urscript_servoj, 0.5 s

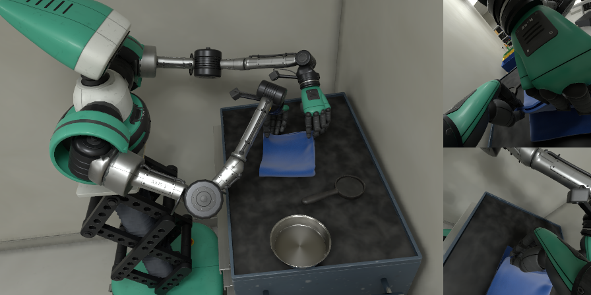R joints 65 22 -51 90 75 -89 -16, 478 1 79, -12 -11 -99, 27 95 -14, 0, tips 15 37 126, 22 49 125, 4 51 126, -13 47 121, -28 49 109. L joints 76 8 -50 43 98 -76 -65, 604 -34 80, 0 -27 -96, -2 96 -27, 0, tips 15 -34 125, 21 -50 126, 4 -49 125, -12 -47 121, -27 -49 110. Torso joints 312. Camera 398 -898 889, -6 72 -69, 99 -4 -13
servoj([1.1412, 0.3761, -0.8884, 1.5720, 1.3080, -1.5532, -0.2875]) # right
rq_move(255) # right
set_thumb([0.015, 0.037, 0.126]) # right
set_index([0.022, 0.049, 0.125]) # right
set_middle([0.004, 0.051, 0.126]) # right
set_ring([-0.013, 0.047, 0.121]) # right
set_little([-0.028, 0.049, 0.109]) # right
servoj([1.3204, 0.1316, -0.8755, 0.7444, 1.7022, -1.3268, -1.1421]) # left
rq_move(254) # left
set_thumb([0.015, -0.034, 0.125]) # left
set_index([0.021, -0.050, 0.126]) # left
set_middle([0.004, -0.049, 0.125]) # left
set_ring([-0.012, -0.047, 0.121]) # left
set_little([-0.027, -0.049, 0.110]) # left
set_torso([0.312])

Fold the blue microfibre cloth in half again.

servoj([1.1065, 0.3384, -0.9259, 1.5266, 1.2600, -1.4926, -0.3084]) # right
set_thumb([0.017, 0.057, 0.119]) # right
set_index([0.020, 0.039, 0.122]) # right
set_middle([0.005, 0.046, 0.124]) # right
servoj([1.2843, 0.1370, -0.8654, 0.7059, 1.6989, -1.3211, -1.2106]) # left
rq_move(255) # left
set_thumb([0.017, -0.054, 0.119]) # left
set_index([0.020, -0.039, 0.122]) # left
set_middle([0.004, -0.045, 0.123]) # left
